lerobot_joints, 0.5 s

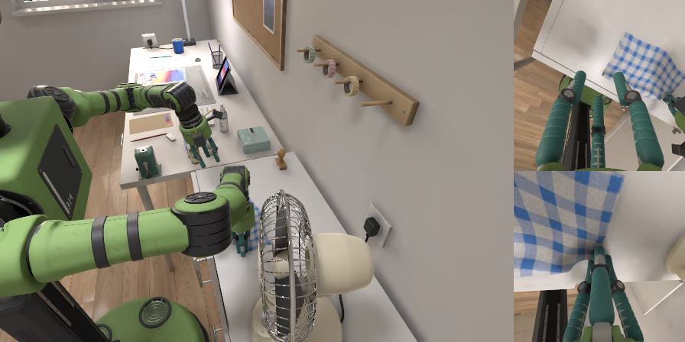R joints 86 5 -116 78 -90 78 -157, 461 -42 15, -3 -26 -97, 78 -61 13, 8. L joints 50 56 -48 127 66 -102 -60, 427 235 146, 21 1 -98, 86 -47 18, 42. Torso joints 736. Camera 373 -543 739, 20 74 -65, 96 -28 -2
{"right_j1.pos": 86.2, "right_j2.pos": 4.9, "right_j3.pos": -116.4, "right_j4.pos": 77.8, "right_j5.pos": -90.4, "right_j6.pos": 78.0, "right_j7.pos": -157.3, "right_grip.pos": 8, "left_j1.pos": 50.1, "left_j2.pos": 56.3, "left_j3.pos": -47.9, "left_j4.pos": 127.0, "left_j5.pos": 66.0, "left_j6.pos": -102.1, "left_j7.pos": -60.2, "left_grip.pos": 42, "t1.pos": 736.0}

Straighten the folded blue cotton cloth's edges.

{"right_j1.pos": 90.3, "right_j2.pos": 5.8, "right_j3.pos": -115.0, "right_j4.pos": 83.2, "right_j5.pos": -90.3, "right_j6.pos": 79.8, "right_j7.pos": -164.0, "right_grip.pos": 3, "left_j1.pos": 50.1, "left_j2.pos": 56.3, "left_j3.pos": -47.9, "left_j4.pos": 127.0, "left_j5.pos": 66.0, "left_j6.pos": -102.1, "left_j7.pos": -60.2, "left_grip.pos": 42, "t1.pos": 735.9}
